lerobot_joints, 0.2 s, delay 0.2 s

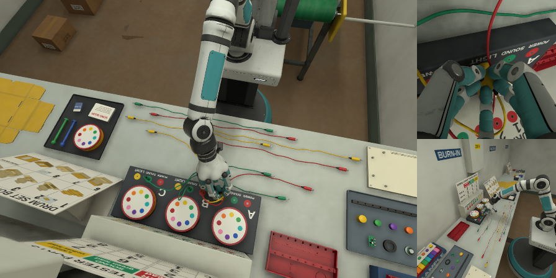R joints 3 22 106 51 31 -78, 690 83 72, 51 36 -78, 64 46 62, 17, tips 0 -16 147, 16 -5 147, 10 13 147, -10 13 147, -15 -5 146. Torso joints 496. Base. Camera 808 116 819, -37 -15 -92, -24 97 -6
{"j1.pos": 3.1, "j2.pos": 21.9, "j3.pos": 105.5, "j4.pos": 50.7, "j5.pos": 31.4, "j6.pos": -77.8, "grip.pos": 11, "thumb_x.pos": 0.0, "thumb_y.pos": -15.9, "thumb_z.pos": 146.7, "index_x.pos": 15.5, "index_y.pos": -4.9, "index_z.pos": 146.9, "middle_x.pos": 10.3, "middle_y.pos": 13.3, "middle_z.pos": 146.7, "ring_x.pos": -10.2, "ring_y.pos": 13.3, "ring_z.pos": 147.0, "little_x.pos": -14.8, "little_y.pos": -5.0, "little_z.pos": 146.2, "t1.pos": 496.3, "forward.pos": 0.0, "left.pos": 0.0, "turn_left.pos": 0.0}

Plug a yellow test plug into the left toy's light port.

{"j1.pos": 3.2, "j2.pos": 22.0, "j3.pos": 105.9, "j4.pos": 50.6, "j5.pos": 31.2, "j6.pos": -78.0, "grip.pos": 1, "thumb_x.pos": 0.0, "thumb_y.pos": -16.0, "thumb_z.pos": 146.7, "index_x.pos": 15.9, "index_y.pos": -4.7, "index_z.pos": 146.4, "middle_x.pos": -5.7, "middle_y.pos": 11.3, "middle_z.pos": 140.7, "ring_x.pos": 5.6, "ring_y.pos": 10.3, "ring_z.pos": 140.1, "little_x.pos": -15.1, "little_y.pos": -5.0, "little_z.pos": 146.4, "t1.pos": 496.1, "forward.pos": 0.2, "left.pos": 0.2, "turn_left.pos": 0.0}
